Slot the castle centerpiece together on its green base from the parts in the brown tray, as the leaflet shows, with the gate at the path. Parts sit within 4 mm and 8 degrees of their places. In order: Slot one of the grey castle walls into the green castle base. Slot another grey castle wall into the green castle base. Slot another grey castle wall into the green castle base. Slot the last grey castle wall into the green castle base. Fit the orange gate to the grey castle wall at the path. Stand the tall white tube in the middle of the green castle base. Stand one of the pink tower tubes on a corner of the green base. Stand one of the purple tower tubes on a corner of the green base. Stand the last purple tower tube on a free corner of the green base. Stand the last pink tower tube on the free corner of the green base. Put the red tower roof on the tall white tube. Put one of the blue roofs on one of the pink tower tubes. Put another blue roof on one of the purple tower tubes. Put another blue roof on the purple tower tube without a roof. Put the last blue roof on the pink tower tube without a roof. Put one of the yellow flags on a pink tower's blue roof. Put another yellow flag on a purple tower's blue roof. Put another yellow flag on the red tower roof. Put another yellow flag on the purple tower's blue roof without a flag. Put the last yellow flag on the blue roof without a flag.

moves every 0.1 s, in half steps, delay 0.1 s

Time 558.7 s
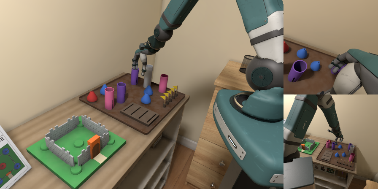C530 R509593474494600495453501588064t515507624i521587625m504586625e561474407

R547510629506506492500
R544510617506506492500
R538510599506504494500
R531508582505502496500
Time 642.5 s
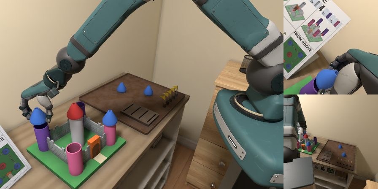C530 R428600374496600496401496515047t515514624i521576626m504575625e523489370

R501518498496504503500
R503522499
R502520501497502501500
R500518500
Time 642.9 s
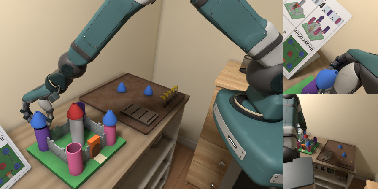C530 R428604373495600494402496517047t515514624i521576626m504575625e522490370

R500516500
R500510500500500500500
hold
hold
Rt500503500i500498500m500499500
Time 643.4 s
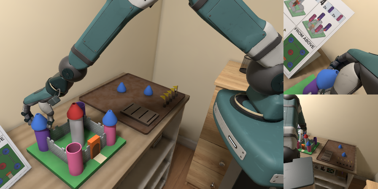C530 R428606373494600494402496518047t515513624i521576626m504575625e521492370

Rt500501500i500501500m500500501
Rt500498500i500502500m500502500
Rt500496500i500504500m500504500
Rt500491500i500510500m500511499
Rt500493500m500510500
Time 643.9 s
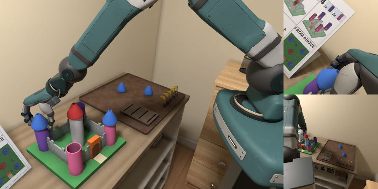C530 R428606373495600494402496518056t515509624i521581626m504580625e521492370

Rt500498500
Ri500501500
hold
hold
R500482500
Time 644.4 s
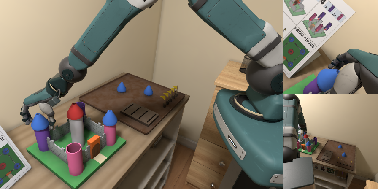C530 R428606373494600494402496518064t515507624i521586626m504587625e521492370

R502462501
R504444509
R509440521500504500500t500498500i500502500m501502500
R525452552501508498500
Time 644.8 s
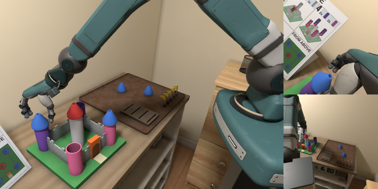C530 R429596375494600494402495519065t515506624i521586626m504587625e526486370

R540472582501514498500
R552490607501518498500
R557502619504520497500
R559510622504520497500
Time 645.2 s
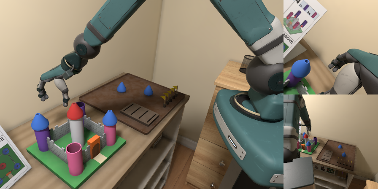C530 R439593395495600495405496531068t515505624i521588626m505588625e532481378

R559512624504520497500
R560516625502522496500
R560518625502522496500
R559522624502522496500
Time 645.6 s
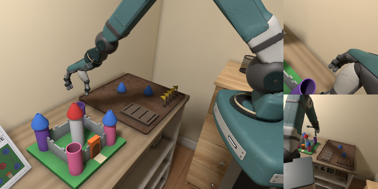C530 R451596420496600498411498545068t515505624i521588626m505588625e536480387

R559526624504522497500
R560530625504522497500
R561532623502522496500
R559534622502520496500
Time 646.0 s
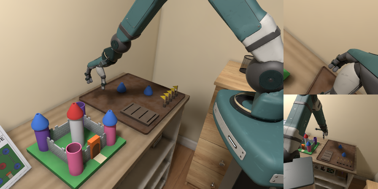C530 R462601442497600499418498557068t515505624i521588626m505588625e538482396

R559540620504520497500
R557542619503520499500
R558542617501520498500
R555540609502518496500
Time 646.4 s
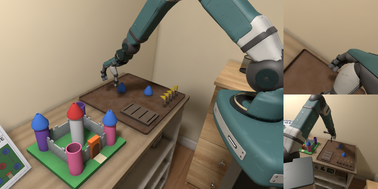C530 R474610466499600500427499568068t515505624i521588626m505588625e539489408

R548538598502514496500
R542534583503512499500
R536528569503510499500
R523516542
